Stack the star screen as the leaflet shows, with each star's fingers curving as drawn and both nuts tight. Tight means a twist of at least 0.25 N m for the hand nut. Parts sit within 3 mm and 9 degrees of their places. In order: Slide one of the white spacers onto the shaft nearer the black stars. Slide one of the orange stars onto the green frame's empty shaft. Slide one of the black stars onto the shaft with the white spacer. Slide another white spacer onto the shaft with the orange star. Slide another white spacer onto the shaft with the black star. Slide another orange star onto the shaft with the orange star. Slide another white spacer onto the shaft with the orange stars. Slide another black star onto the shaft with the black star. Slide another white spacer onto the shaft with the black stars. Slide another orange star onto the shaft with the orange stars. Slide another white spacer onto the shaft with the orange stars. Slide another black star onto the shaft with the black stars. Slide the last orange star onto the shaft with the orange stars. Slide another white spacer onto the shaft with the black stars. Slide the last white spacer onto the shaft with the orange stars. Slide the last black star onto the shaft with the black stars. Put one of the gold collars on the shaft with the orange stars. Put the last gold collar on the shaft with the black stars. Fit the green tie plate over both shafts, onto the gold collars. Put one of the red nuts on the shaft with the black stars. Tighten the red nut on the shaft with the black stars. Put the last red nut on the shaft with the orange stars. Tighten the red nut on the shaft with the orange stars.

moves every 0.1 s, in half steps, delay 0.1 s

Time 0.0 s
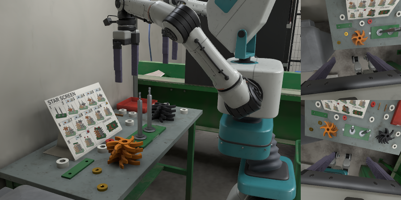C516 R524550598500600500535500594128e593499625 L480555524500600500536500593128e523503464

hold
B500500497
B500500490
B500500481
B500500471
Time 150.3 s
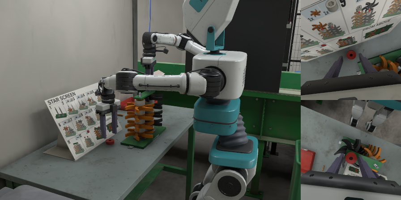C516 R500593636500600501490500400059e548535693 L450644597500600500558500581065e479560530

R500500500498418499500e496512501
R500500500500462500500
hold
R500500500500500500500
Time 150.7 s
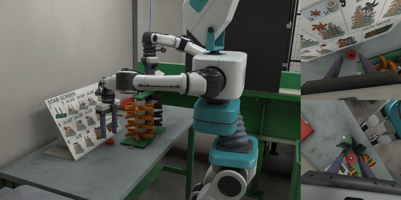C516 R500593636500600500537500407059e547537693 L450644597500600500558500581065e479560530

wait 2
R500500500500500500460
R500500500500500500460
R500500500500500500460
hold
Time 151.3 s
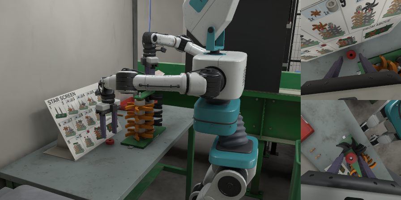C516 R500593636500600500537500407059e547537693 L450644597500600500558500581065e479560530

R499500502500500500460
R499500502500500500490
R499500502500524500490
R499500502500566500490
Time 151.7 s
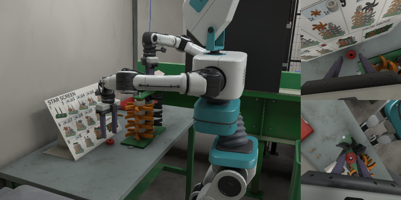C516 R500593636500600500537500407042e547537693 L450644597500600500558500581065e479560530

R500500500500594500500e505482498
R500500500500602500500
R500500500500602500500
R500500500500600500500e508478496
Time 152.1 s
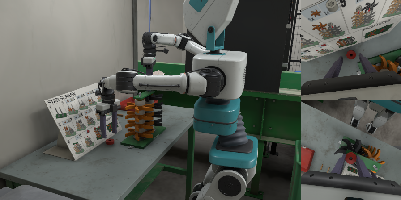C516 R500593636500600500476500403042e548535693 L450644597500600500558500581065e479559530

R500500500500600500500
R500500500500602500500
R500500500500602500500e508478495
R500500500500602500500
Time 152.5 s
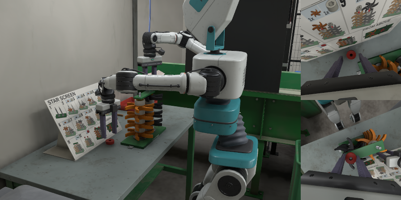C516 R500593636500600500415500448042e549531692 L450644597500600500558500581065e479559530

R500500500500602500500
R500500500500602500500e508476490
R500500500500602500500
R500500500500602500500
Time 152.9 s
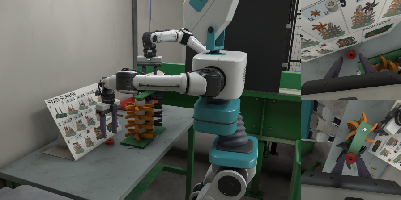C516 R500593636500600500403500524042e551526691 L450644597500600500558500581065e479560530

R500500500500600500500e507474488
R498500499500600500500
R498500499500602500500
R498500499500602500500e508472484
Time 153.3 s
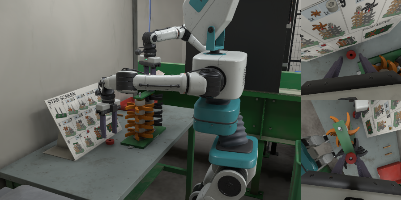C516 R500593636500600500447500585042e553521689 L450644597500600500558500581065e479559530

R498500499500602500500
R498500499500602500500
R498500499500602500500e509472480
R498500499500602500500
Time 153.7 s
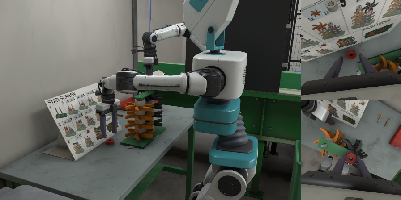C516 R500593636500600500523500597041e555515686 L450644597500600500558500581065e479559530

R498500499500602500500
R498500499500602500500e511470474
R498500499500602500500e507480481
R498500499502602501500e503490492
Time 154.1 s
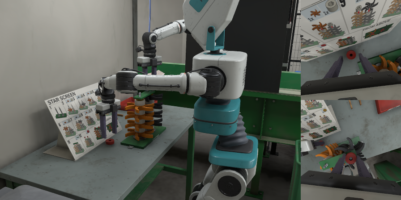C516 R500593636500600500585500552041e557509681 L450644597500600500558500581065e479560530

R498500499500600500500e501498498
R498500499500600500500
R498500499500578500500
R498500499500538500500
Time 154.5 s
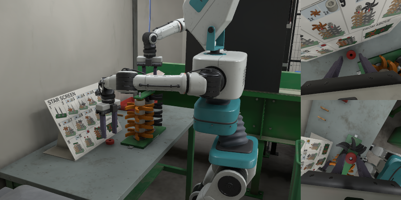C516 R500593636500600500597500478041e558507679 L450644597500600500558500581065e479560530

hold
hold
R497498501500498500517
hold
hold
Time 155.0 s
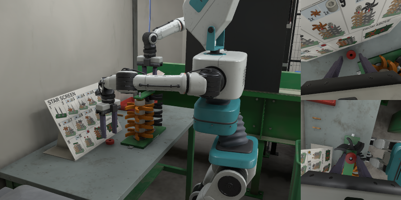C516 R500593636500600500592500461041e559506678 L450644597500600500558500581065e479560530

hold
hold
hold
R501502498500492500500
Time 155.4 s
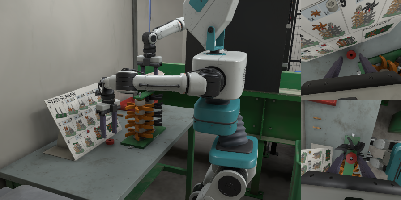C516 R499593636500600500592500462058e559506678 L450644597500600500558500581065e479560530

R501502498500456500500
R502500501500418500500
R501500503500402500500e490526522
R500500500500400500500
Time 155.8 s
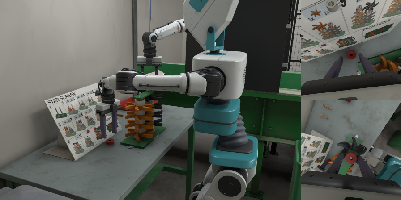C516 R500593636500600500600500503058e558509681 L450644597500600500558500581065e479560530

R500500500500398500500
R499500502500398500500e488526517
R500500500500400500500
R501500498500400500500
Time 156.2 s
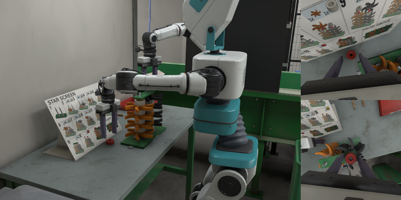C516 R500593636500600500568500573058e555515686 L450644597500600500558500581065e479559530

R500502500502398501500e490524511
R500500500502398501500
R500500500501400498500e491520507
R500500500501400498500
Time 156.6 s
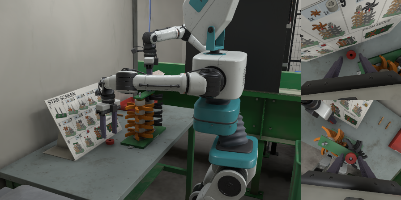C516 R500593636500600500497500600058e553521689 L450644597500600500558500581065e479560530

R500500500500398500500
R500502500500398500500e493522508
R500500500500400500500
R500500500500400500500e494518506
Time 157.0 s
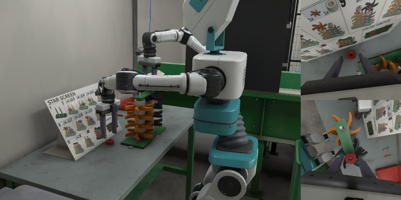C516 R500593636500600500428500569058e551526691 L450644597500600500558500581065e479560530

R500500500500398500500
R500500500500398500500
R500500500500400500500e494518504
R500500500500400500500
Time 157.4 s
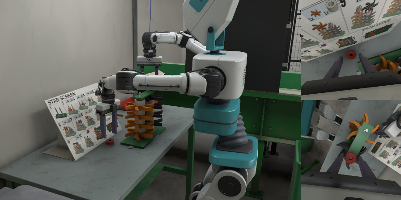C516 R500593636500600500400500498058e549531692 L450644597500600500558500581065e479560530

R500500500500398500500e493516502
R500502500500398500500
R500500500500400500500
R500500500500400500500e495514502
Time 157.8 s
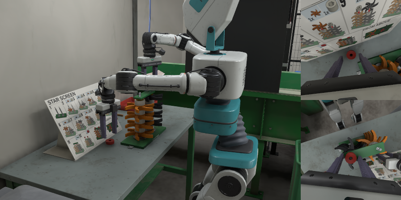C516 R500593636500600500430500428058e548535693 L450644597500600500558500581065e479560530

R500500500500398500500
R500500500500398500500
R500500500500398500500e496514501
R498500499500406500500
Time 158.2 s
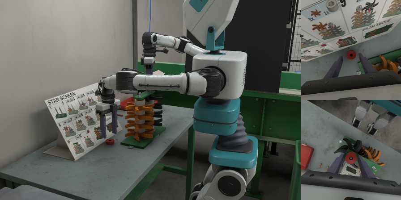C516 R500593636500600500501500400058e546539693 L450644597500600500558500581065e479559530

R500500500500442500500
hold
hold
hold
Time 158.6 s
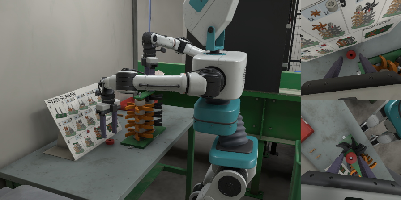C516 R500593636500600500536500407058e546541693 L450644597500600500558500581065e479560530

R500500500500500500460
R500500500500500500460
R500500500500500500460
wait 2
R499500502500500500460
R499500502500500500490
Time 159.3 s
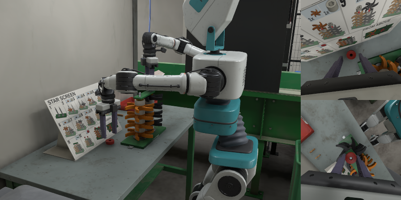C516 R500593636500600500536500407042e546541693 L450644597500600500558500581065e479560530

R499500502500500500490
R499500502500526500490
R499500502500570500500e506484500
R500500500500598500500
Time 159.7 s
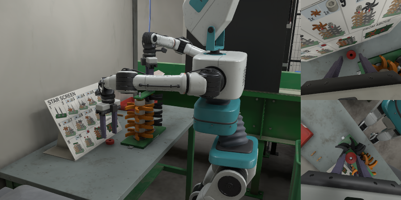C516 R500593636500600500522500402042e546541693 L450644597500600500558500581065e479560530

R500500500500608500500
R502500501500608500500e507482498
R502500501500608500500
R502500501500608500500e507480498
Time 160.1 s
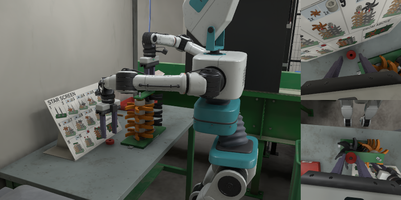C516 R500593636500600500444500417042e547537693 L450644597500600500558500581065e479560530

R502500501500608500500
R503500499500608500500e508478496
R501500498500608500500
R501500498500608500500
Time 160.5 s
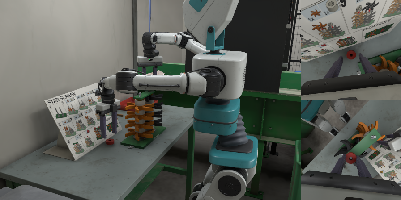C516 R500593636500600500401500486042e549532693 L450644597500600500558500581065e479559530

R501500498500608500500e507476492
R501500498500606500500
R501500498500606500500
R501500498500608500500e506476489
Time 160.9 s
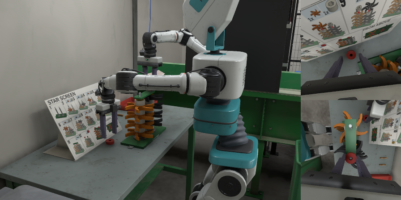C516 R500593636500600500423500564042e551528691 L450644597500600500558500581065e479560530

R499500497500608500500
R499500497500608500500e507472486
R499500497500608500500
R499500497500608500500
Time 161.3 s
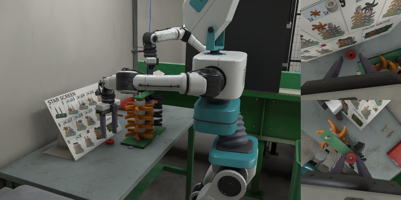C516 R500593636500600500495500600042e553522689 L450644597500600500558500581065e479560530

R499500497500608500500e506472483
R497500497500608500500
R496500499500608500500e508472479
R496500499500608500500
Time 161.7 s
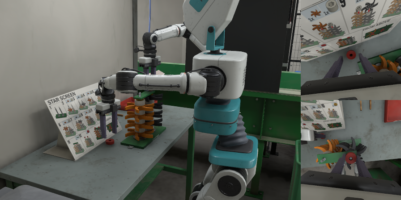C516 R500593636500600500571500571042e555517687 L450644597500600500558500581065e479559530

R498500499500608500500e510470478
R498500499500608500500
R498500499500608500500e510470474
R497500501500582500500
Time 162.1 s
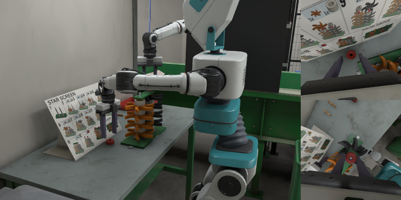C516 R500593636500600500600500496042e557510682 L450644597500600500558500581065e479559530

R497500501500538500500
hold
hold
R498500499500500500516
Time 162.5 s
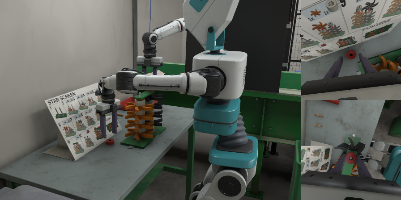C516 R500594636500600500595500469042e558507679 L450644597500600500558500581065e479559530

hold
hold
hold
R500500500500492500500
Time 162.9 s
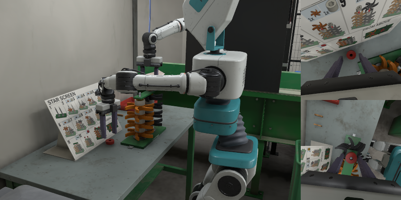C516 R499594636500600500595500468058e558507679 L450644597500600500558500581065e479559530

R500500500500454500500
R499500502500416500500e492522521
R499500502500400500500
R502500501501396498500
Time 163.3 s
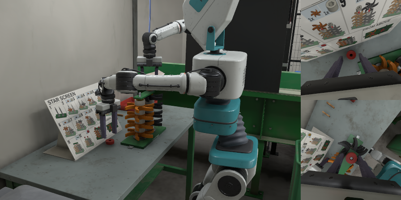C516 R499593636500600500599500511058e557510682 L450644597500600500558500581065e479559530

R502500501501396498500e489526517
R500500500500398500500
R500500500500396500500
R500502500500396500500e491524514
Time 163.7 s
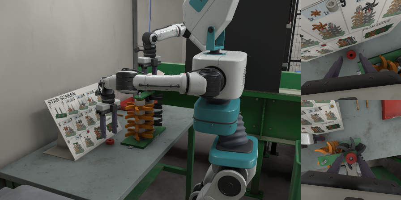C516 R500593636500600500561500579058e555516686 L450644597500600500558500581065e479559530

R500500500500398500500
R501500498500398500500
R500500500500396500500e491522507
R500500500500396500500
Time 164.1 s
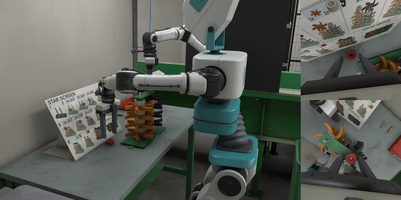C516 R500593636500600500486500599058e552522689 L450644597500600500558500581065e479559530

R500500500500396500500
R500500500500396500500e492520505
R500500500500398500500
R500500500502398501500
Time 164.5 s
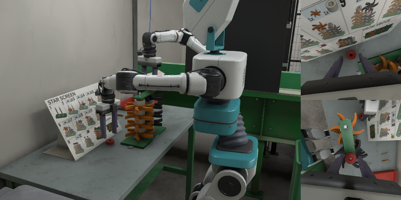C516 R500593636500600500419500559058e551527691 L450644597500600500558500581065e479559530

R500502500500396500500e492518504
R500500500500396500500
R500500500500398500500
R500500500500396500500e493516502
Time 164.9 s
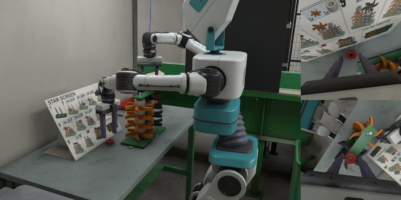C516 R500593636500600500401500483058e549532692 L450644597500600500558500581065e479559530

R500500500500396500500
R500500500500398500500
R500502500500398500500e495516502
R500500500500396500500
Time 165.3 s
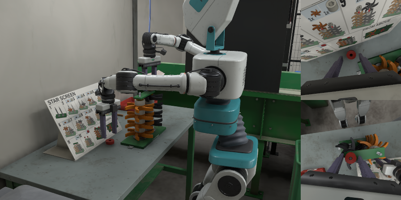C516 R500593636500600500443500418058e547536693 L450644597500600500558500581065e479559530

R500500500500396500500
R500500500500404500500e496514501
R500500500500440500500
hold
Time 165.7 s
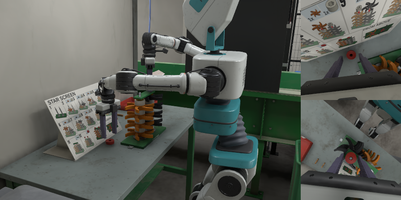C516 R500593636500600500512500401058e546540693 L450644597500600500558500581065e479560530

hold
hold
R500500500500500500460
R500500500500500500460
R500500500500500500460
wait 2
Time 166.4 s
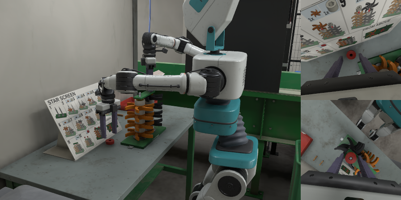C516 R500593636500600500516500401058e546540693 L450644597500600500558500581065e479560530

R501500498500500500460
R500500500500500500490
R500500500500500500490
R500500500500524500490
R500500500500566500500
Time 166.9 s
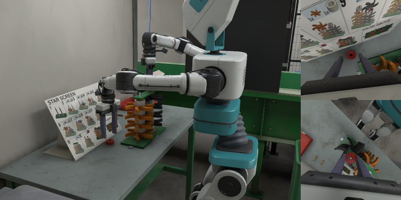C516 R500593636500600500513500401041e546540693 L450644597500600500558500581065e479560530

R500500500500596500500e506482500
R500500500500604500500
R500500500500604500500
R500500500500604500500e508480496
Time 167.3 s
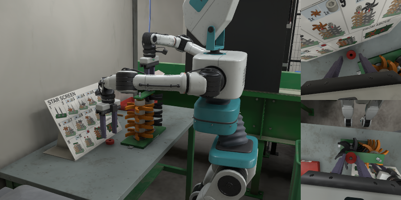C516 R500593636501600500445500416041e547537693 L450644597500600500558500581065e479559530

R500500500502604501500
R500500500502604501500
R500500500500604500500e506480496
R500500500500604500500
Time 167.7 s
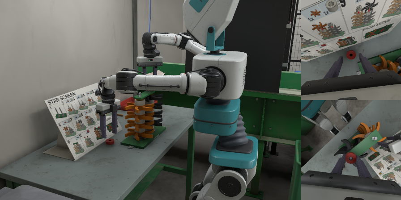C516 R500594636500600500402500481041e549533693 L450644597500600500558500581065e479560530

R500500500500604500500e508476495
R500500500500604500500
R500500500500606500500
R500500500500606500500e507478492
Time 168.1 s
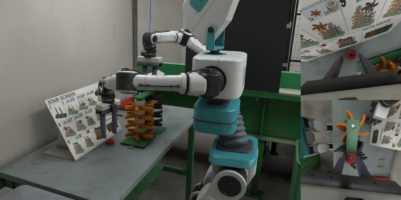C516 R500594636500600500418500557041e550528692 L450644597500600500558500581065e479560530

R500500500502604501500
R500500500500604500500e508476490
R500500500500604500500
R500500500500604500500e509474488
